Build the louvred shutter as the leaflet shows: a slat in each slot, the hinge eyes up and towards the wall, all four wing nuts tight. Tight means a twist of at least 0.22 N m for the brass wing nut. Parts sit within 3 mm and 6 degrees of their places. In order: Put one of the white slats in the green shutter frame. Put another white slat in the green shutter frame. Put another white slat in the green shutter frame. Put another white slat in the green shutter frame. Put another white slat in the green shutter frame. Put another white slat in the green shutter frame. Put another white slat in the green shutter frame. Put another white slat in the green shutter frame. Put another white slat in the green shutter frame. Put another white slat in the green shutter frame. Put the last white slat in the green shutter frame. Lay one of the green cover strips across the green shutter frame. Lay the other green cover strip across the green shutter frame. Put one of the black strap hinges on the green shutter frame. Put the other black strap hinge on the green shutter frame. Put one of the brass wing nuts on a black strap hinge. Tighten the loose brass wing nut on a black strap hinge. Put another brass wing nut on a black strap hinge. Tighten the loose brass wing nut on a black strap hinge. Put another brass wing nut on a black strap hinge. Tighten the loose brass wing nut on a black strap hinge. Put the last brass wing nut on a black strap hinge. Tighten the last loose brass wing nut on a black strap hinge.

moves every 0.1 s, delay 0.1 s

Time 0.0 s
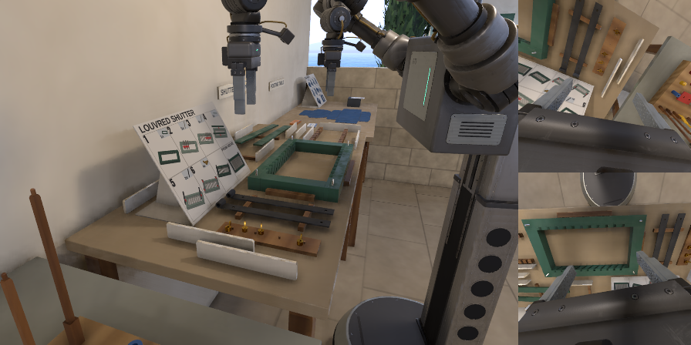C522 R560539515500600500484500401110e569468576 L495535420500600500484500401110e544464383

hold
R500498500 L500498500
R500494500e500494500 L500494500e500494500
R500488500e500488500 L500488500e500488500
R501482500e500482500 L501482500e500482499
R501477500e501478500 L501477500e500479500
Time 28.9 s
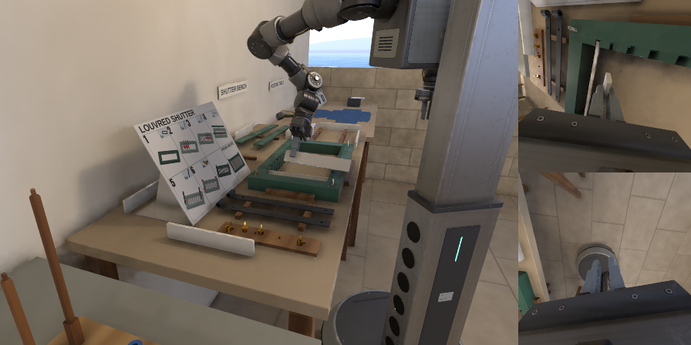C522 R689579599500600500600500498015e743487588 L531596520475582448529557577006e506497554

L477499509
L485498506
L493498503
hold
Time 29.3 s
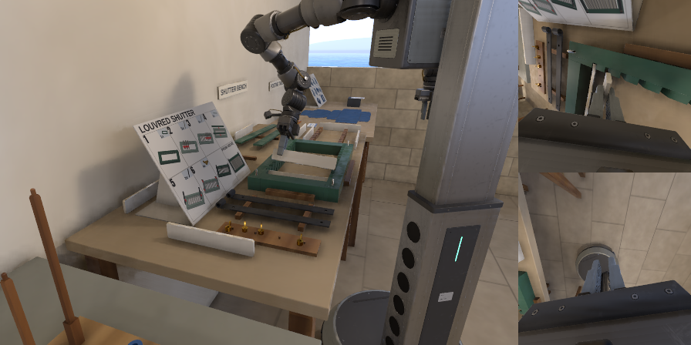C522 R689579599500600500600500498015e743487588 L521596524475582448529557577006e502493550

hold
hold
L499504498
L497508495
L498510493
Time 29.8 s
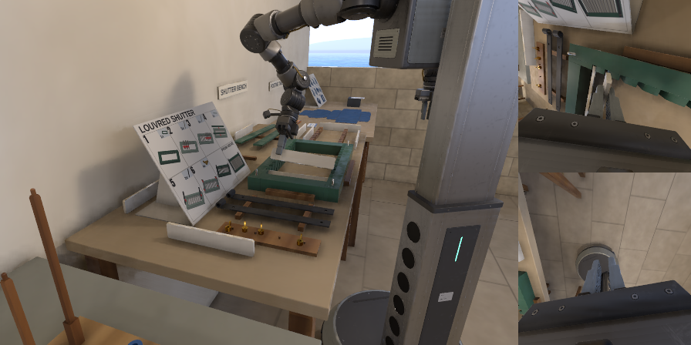C522 R689579599500600500600500498015e743487588 L520596524474582449529557577006e501493550

L501509493500499499500
L500508494499498497500
L498508494499497496500e492506489
L497509495499498497500e492508488
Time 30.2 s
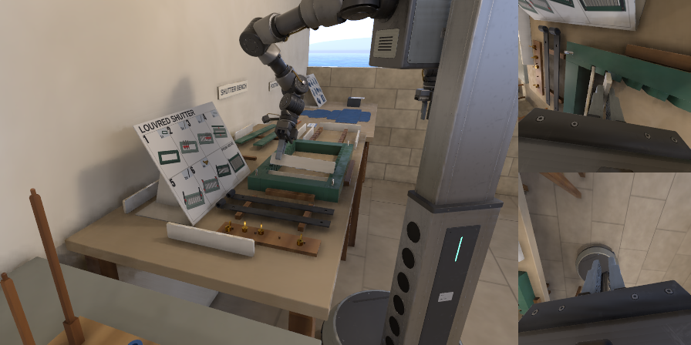C522 R689579599500600500600500498015e743487588 L520600521476582448529557577006e501495548

L497508495e494510489
L498504497
hold
L500500500500500500500
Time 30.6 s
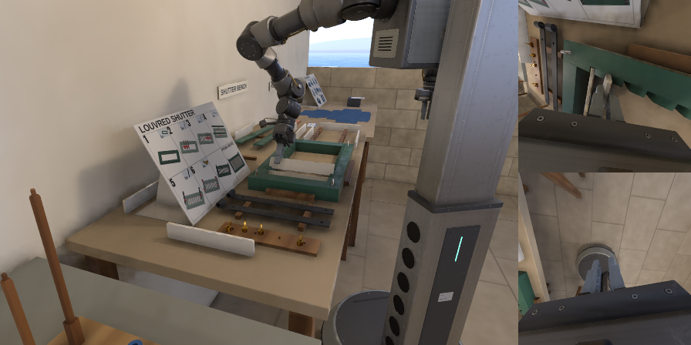C522 R689579599500600500600500498015e743487588 L519603519480582446529557577006e498499544

hold
hold
L498507495
L496514490e498513491
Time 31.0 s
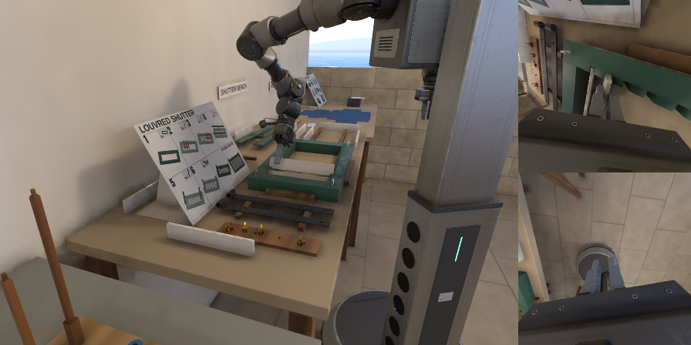C522 R689579599500600500600500498015e743487588 L519603519480582446529557577006e498499544

L495518487e496518486
L496516489
L498510493
L499504497
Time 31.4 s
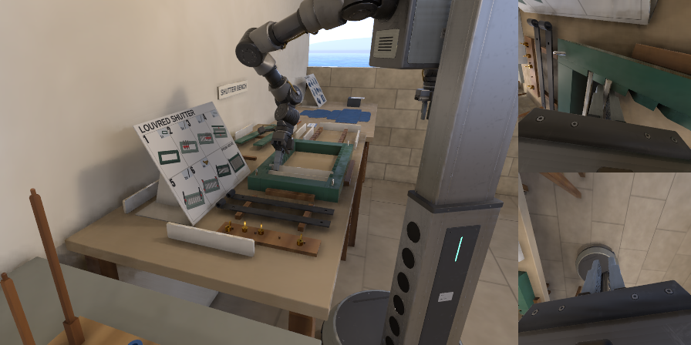C522 R689579599500600500600500498015e743487588 L517609515480582446529557577006e497504540

hold
hold
hold
L500500500500500500514
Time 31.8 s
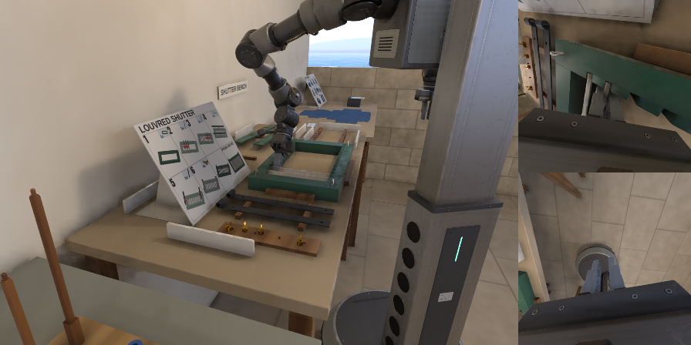C522 R689579599500600500600500498015e743487588 L517610515480582446529557577006e497505540

L500500500500500500508
hold
hold
hold
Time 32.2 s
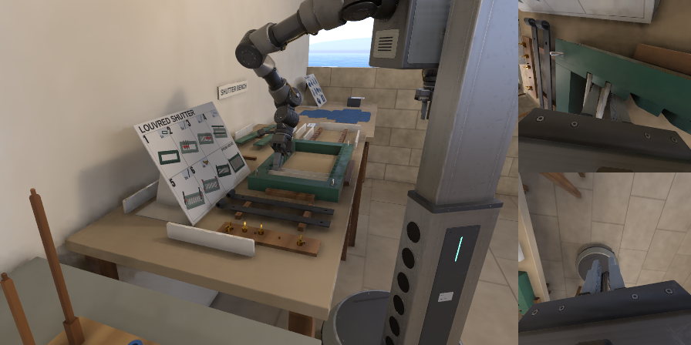C522 R689579599500600500600500498015e743487588 L517610515480582447529557577020e497505540

hold
L501494504
L504483510
L506470520
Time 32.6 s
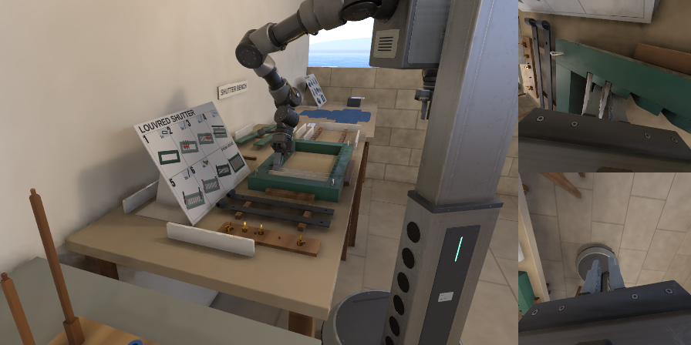C522 R689579599500600500600500498015e743487588 L517610515480582446529557577014e497505540

L506459530
L499457538
L488461543e503462517
L478468545499499500500e505461517
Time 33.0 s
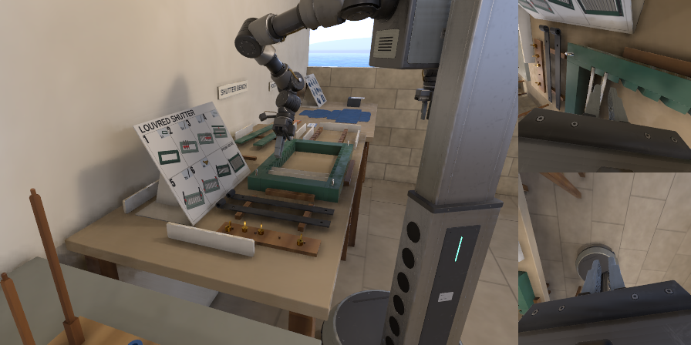C522 R689579599500600500600500498015e743487588 L518595526480582447529557577014e496495544

L474470547500498500500e505467514
L472473545502495500523e502470507
L470476543504491500500
L468480537506487500500
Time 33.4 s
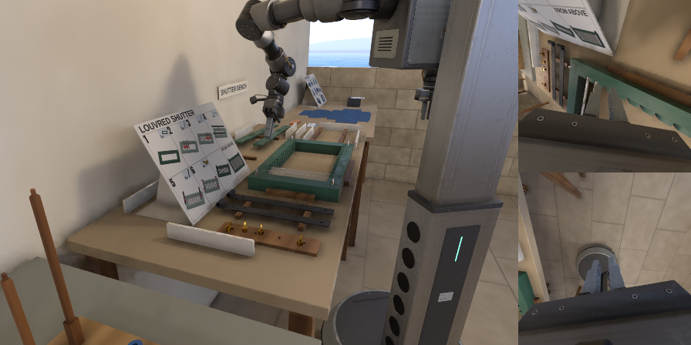C522 R689579599500600500600500498015e743487588 L509583544482583447526556578014e498481549

L470485529508484500500
L472490522509483501500
L473495518509482501500
L475498516509482501500
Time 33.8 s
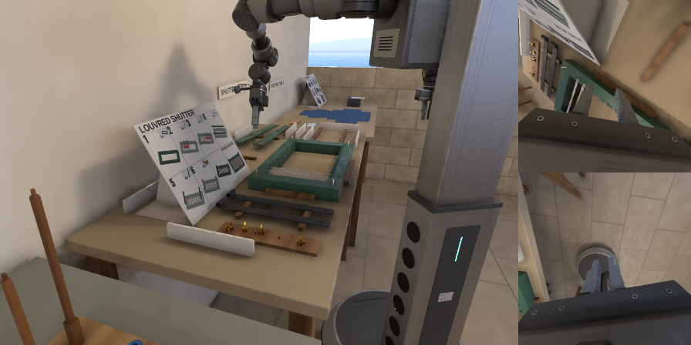C522 R689579599500600500600500498015e743487588 L497576557492588452509548587037e494475546

L475499514509482501500
L476499511509482501500
L476499507509482502500
L476500505509482503500
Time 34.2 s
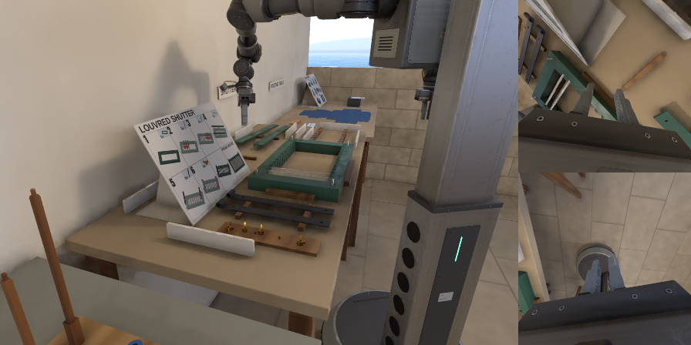C522 R689579599500600500600500498015e743487588 L486576563502593463485537592037e490475540

L475502504509482503500
L474503504508482504500
L475503504508482504500
L476504503508482505500
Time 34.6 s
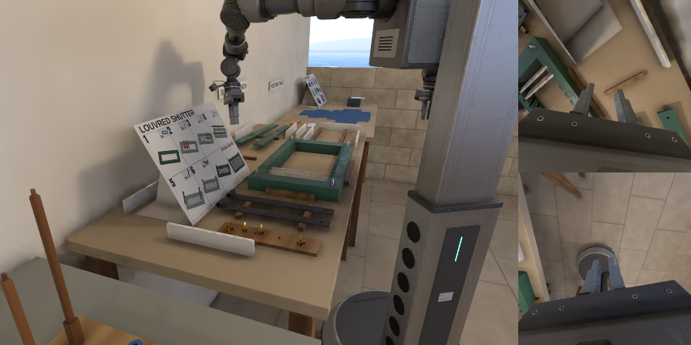C522 R689579599500600500600500498015e743487588 L476576564506597475460525588037e485475532

L474506500508482505500
L473507498507482505500
L473506498508482505500
L473506498507482506500
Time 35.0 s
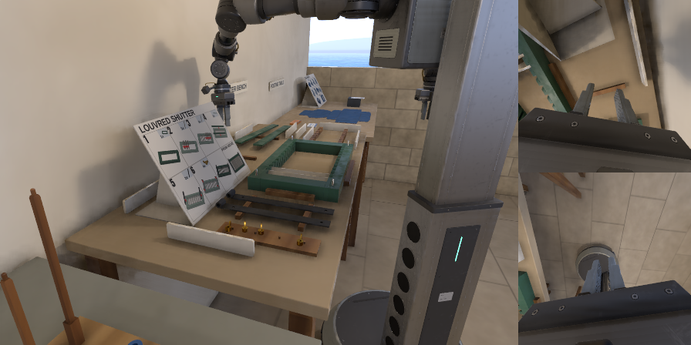C522 R689579599500600500600500498015e743487588 L466578565504599487438513577037e482477526

L472505497507481506500
L473506496507481506500e494501485
L474508496507482506500
L475508496506484506500
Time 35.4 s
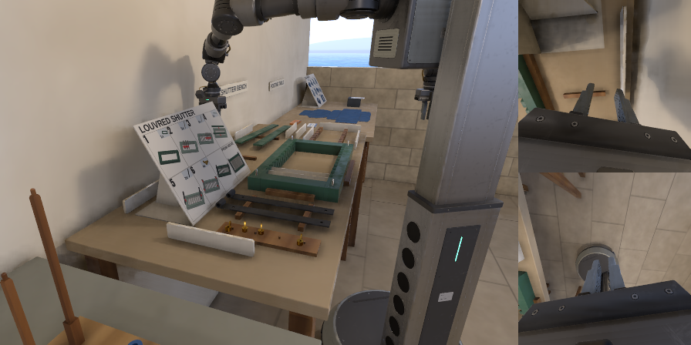C522 R689579599500600500600500498015e743487588 L455581564498600497419501559037e479479519

L476506496506485506500
L481504497505487505500
L486503498503491504500
L492502499502495502500
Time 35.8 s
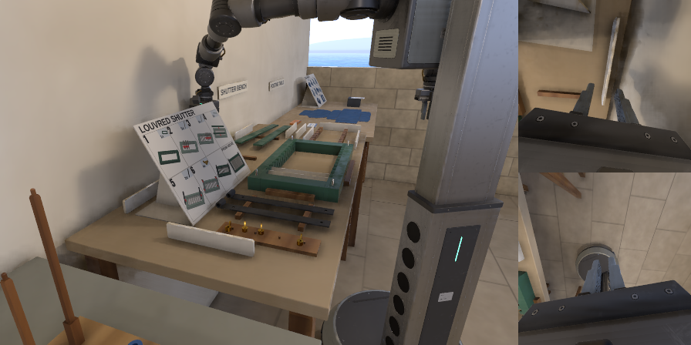C522 R689579599500600500600500498015e743487588 L445584562491600503409490540037e478481515

hold
hold
hold
hold
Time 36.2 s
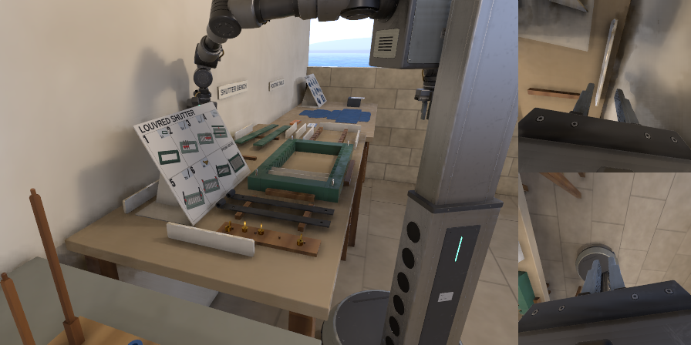C522 R689579599500600500600500498015e743487588 L443584562489599505408488536037e478481514

hold
L500508498
L499517497
L499525497500499500500
L499528497
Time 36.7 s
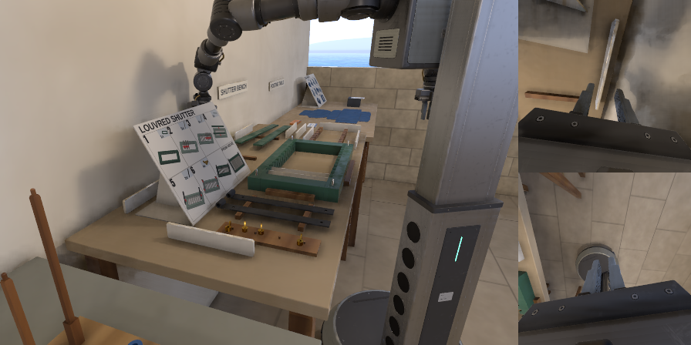C522 R689579599500600500600500498015e743487588 L443589561489599504408488536037e478483515

L499528497
L499526498
L499524499
L499523500
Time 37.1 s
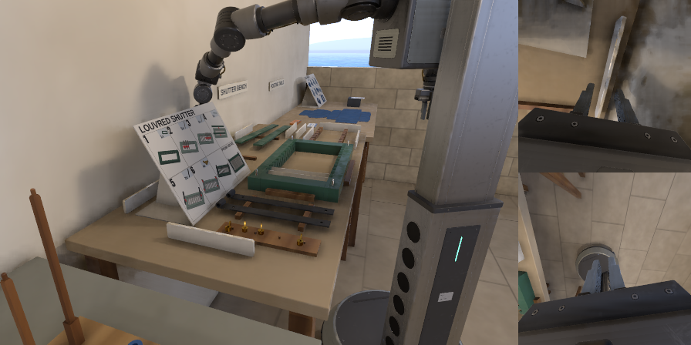C522 R689579599500600500600500498015e743487588 L443600560489599504407488535037e481491518

L498523500
L497522501
L497518500
L498513499
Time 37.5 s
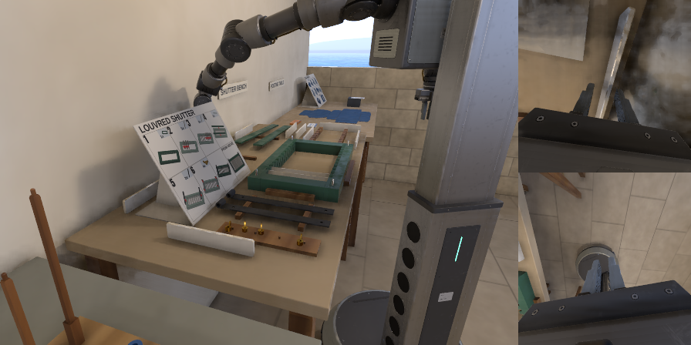C522 R689579599500600500600500498015e743487588 L442609560489599504407488535037e485499523

L499507499
hold
hold
L500500499500500500462
hold
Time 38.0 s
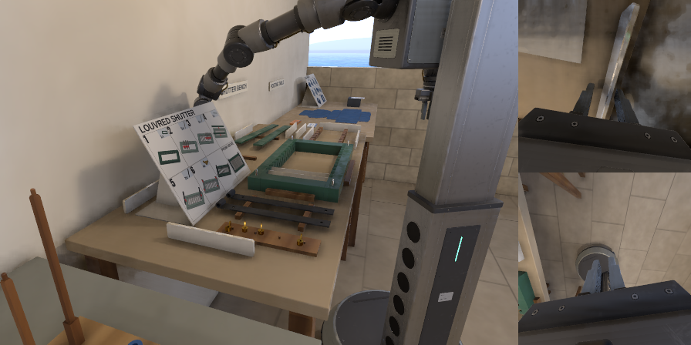C522 R689579599500600500600500498015e743487588 L441611560489599505407488535037e487503524

hold
hold
hold
L500499500
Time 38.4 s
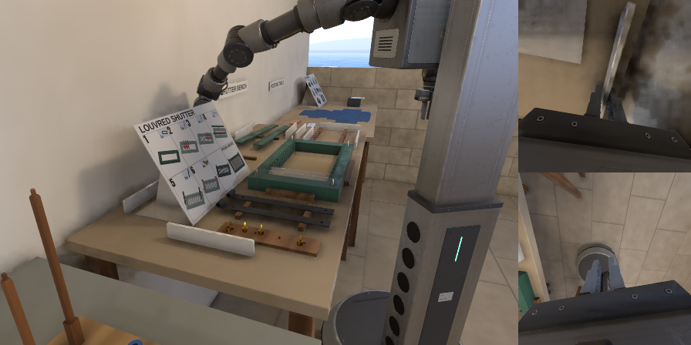C522 R689579599500600500600500498015e743487588 L441611560489599505407488535007e487503524

hold
hold
hold
L500490500
L500479500
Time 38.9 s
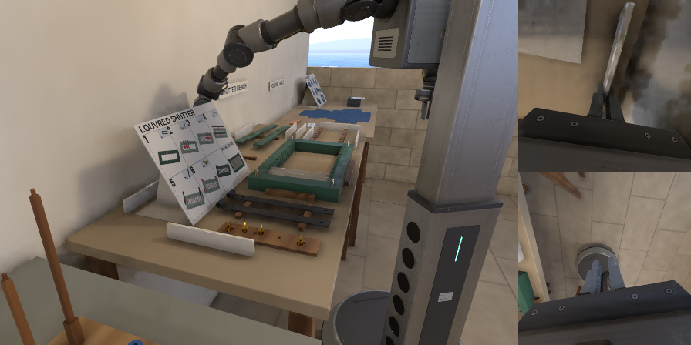C522 R689579599500600500600500498015e743487588 L441611560489599504407488535007e487503524

L499470500
L501468503
L507472514e495478503
L513479527
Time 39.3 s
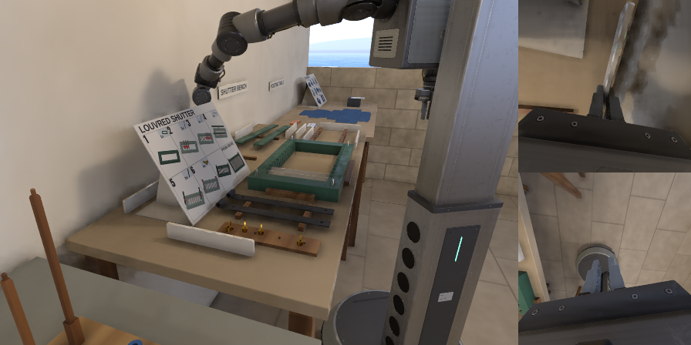C522 R689579599500600500600500498015e743487588 L441600561489599505407488535007e482494520

L517489536
L519496539
L522500539499501500500
L525500535499503499500
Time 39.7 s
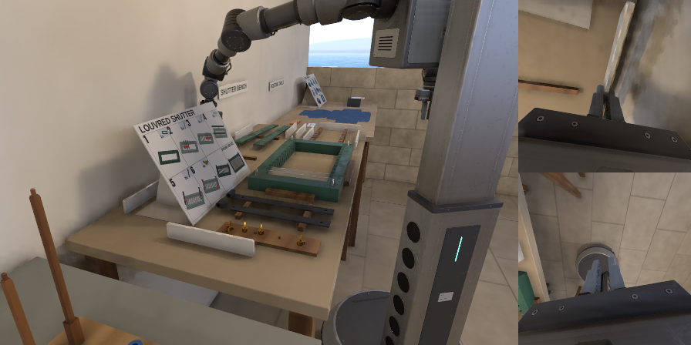C522 R689579599500600500600500498015e743487588 L448596575489599504407488535007e486491528

L532500518497509497500
L539499499496514495500
L540498484495517494500
L538497477495518493500
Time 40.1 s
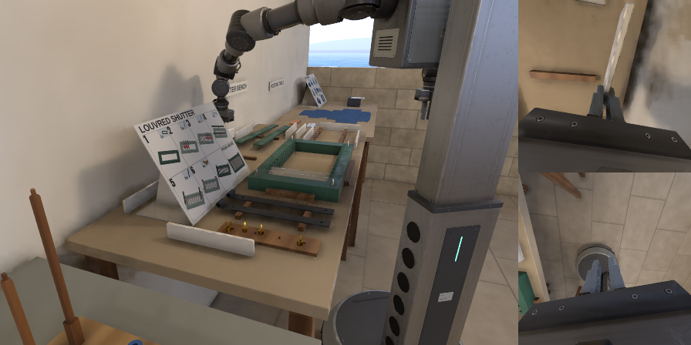C522 R689579600500600500600500499015e743487588 L461596581494600501413494548007e489491535

L539498475494518493500e490487487
L539497476494518493500e493486491
L540496477493518494500
L540496477493518494500
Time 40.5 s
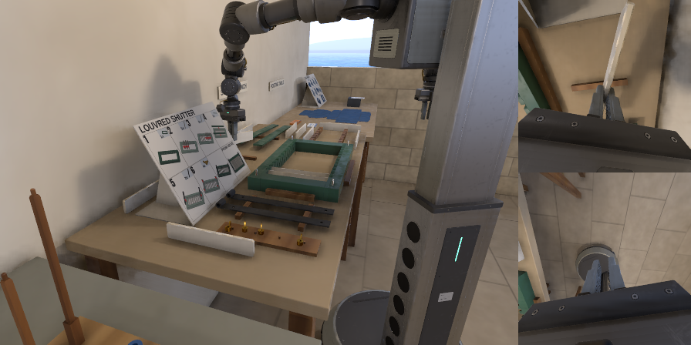C522 R689579599500600500600500498015e743487588 L477595571502600494428506569007e485486529

L539496477493518495500
L538496476493518495500
L538497476492518495500
L538498477492517496500
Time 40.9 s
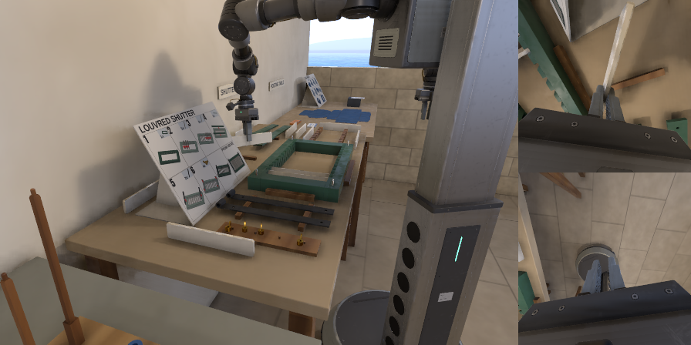C522 R689579599500600500600500498015e743487588 L493593562506598483448517584007e484483529

L538498478492517497500
L537497478491518497500
L536497478491518498500e512500521
L535498478491518498500
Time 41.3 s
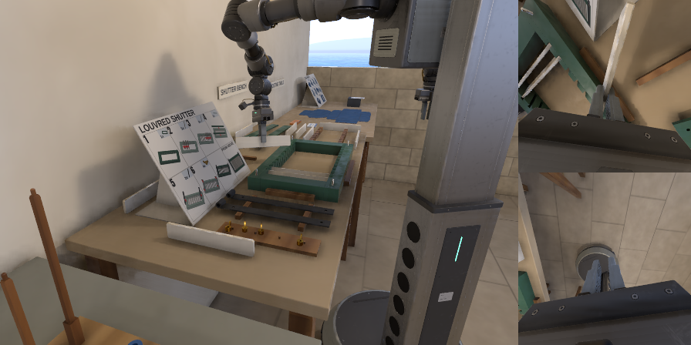C522 R689579599500600500600500498015e743487588 L508592553504596471471529591007e486483533

L535497477491518499500
L535496477491518499500
L535497477492517500500
L535498478491517501500
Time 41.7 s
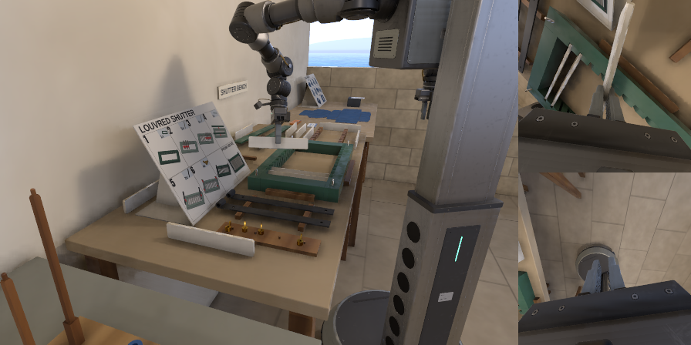C522 R689579599500600500600500498015e743487588 L522591544497591460495540591007e492484542

L535497478491518501500
L535497480491518501500
L535499478492518501500
L532503476492517502500e540518528
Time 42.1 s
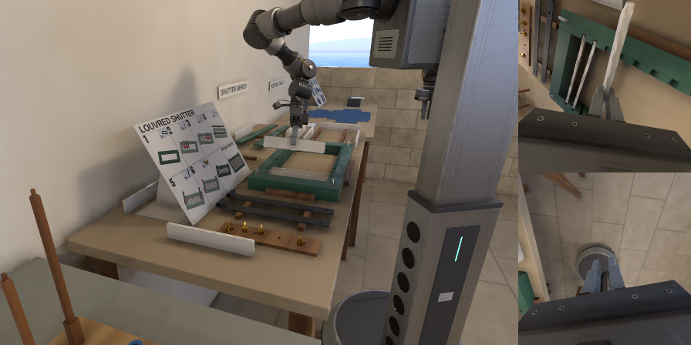C522 R689579599500600500600500498015e743487588 L536590536484586451516551585007e504489553

L523510475494512501500e534521519
L512516478496507501500
L503516483498504500500
L498512490
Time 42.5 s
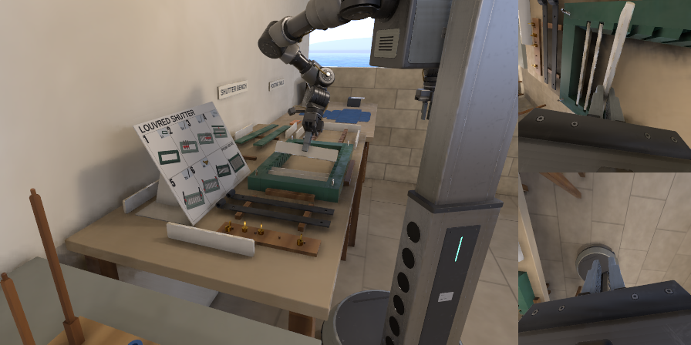C522 R689579599500600500600500498015e743487588 L545595527474582448528557577007e517497561

L497507495
hold
hold
hold
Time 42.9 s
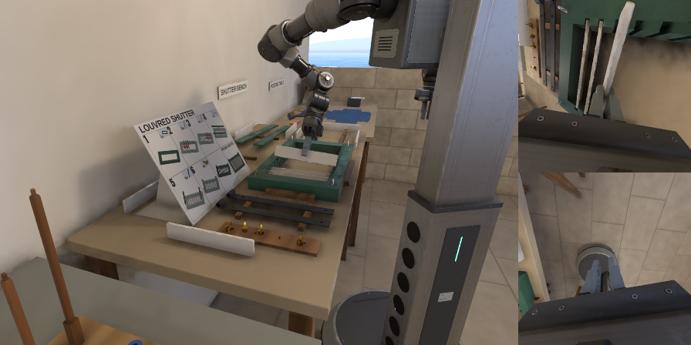C522 R689579599500600500600500498015e743487588 L544597525474582448529557577007e517501560

hold
L496503498
L494506495
L496508494
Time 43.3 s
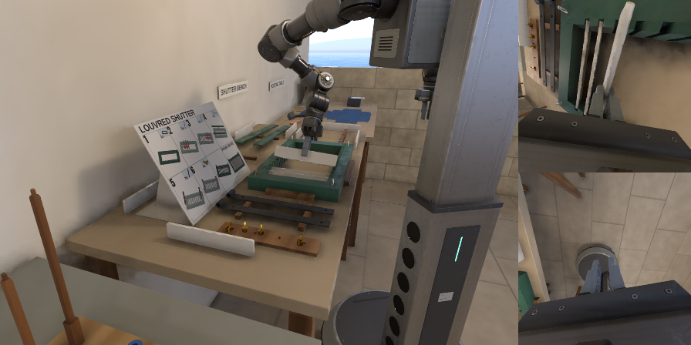C522 R689579599500600500600500498015e743487588 L543598524474582448529557577007e517501560

L499508494500499499500
L499508494499498498500
L498508494499497496500
L497508496499498497500
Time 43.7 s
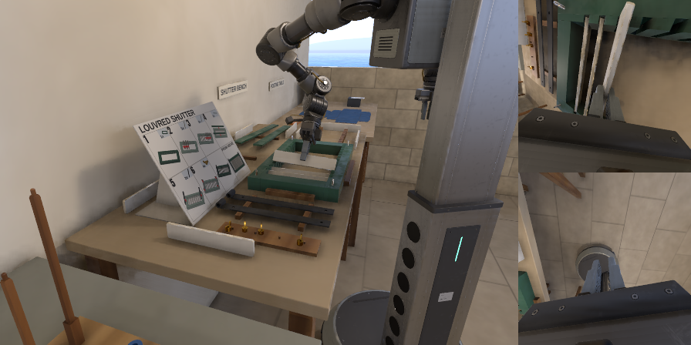C522 R689579599500600500600500498015e743487588 L542601522477582447529558577007e515503558

L497507497499499498500
L498504498
hold
hold
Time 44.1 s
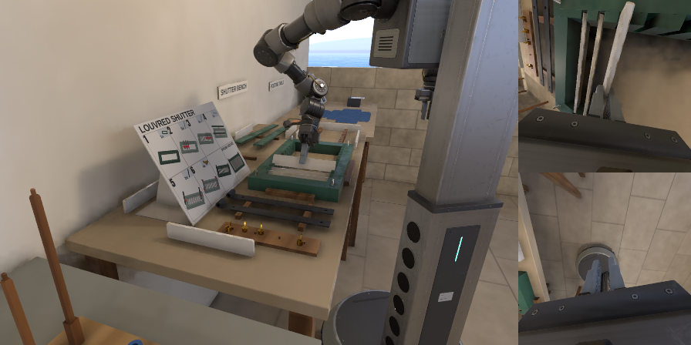C522 R689579599500600500600500498015e743487588 L542603520480582446529558577007e513504556

hold
L498508495
L497516489
L497518487
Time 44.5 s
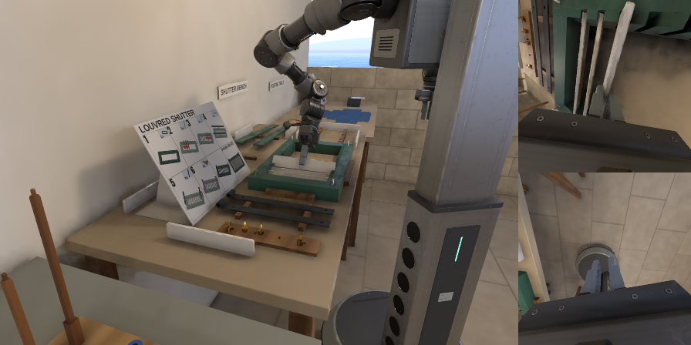C522 R689579599500600500600500498015e743487588 L541605519479582446529558576007e513505555

L498515490
L499509494
L500503498
hold
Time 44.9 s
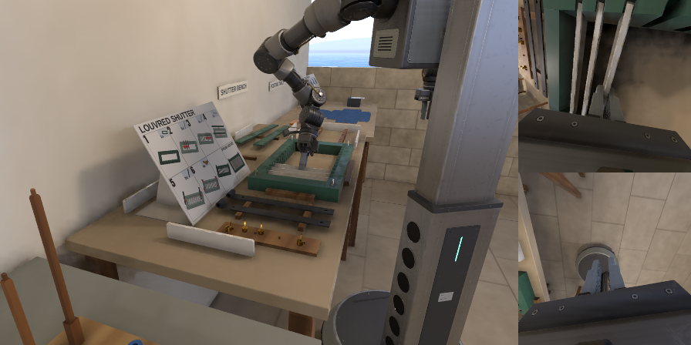C522 R689579599500600500600500498015e743487588 L540611516480582446529558577007e513510553

hold
R509501502500505500500e507495497 L500500500500500500514
R520501504500511500500e513489494 L501498501500500500508
R529501506500515500500 L503489507
R533501506500518500500 L504478514
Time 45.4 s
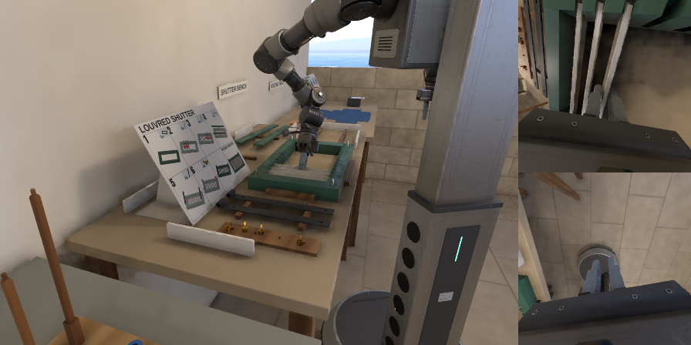C522 R692580600500600500600500492015e746485587 L540610516480582446529558577020e513510553

R536502506500519500500 L503467522502499499500
R537501507500519500512 L499460525505499498500e486462505
R536500509500519500500 L484465520510498496500e469459489
R536500510500520500500 L470473513514497495500
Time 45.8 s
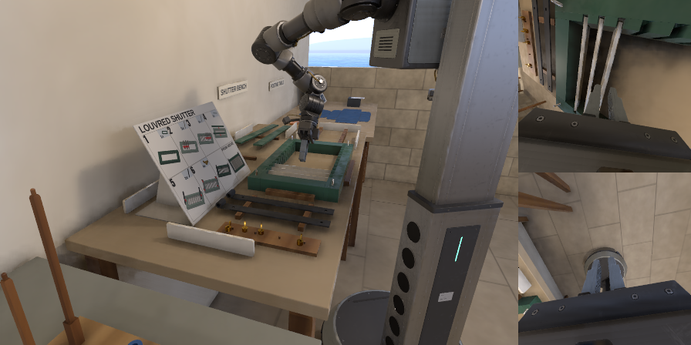C522 R706580603500600500594500467015e755484581 L541598524481584449529555579015e510500556

R534500509500519500500 L460481508517497494500
R533499508500519500500 L456483508518497493500e442472432
R533500508501519500500 L457482509518497494500e447479421
R535501508501520499500 L459481511519497494500e456478417
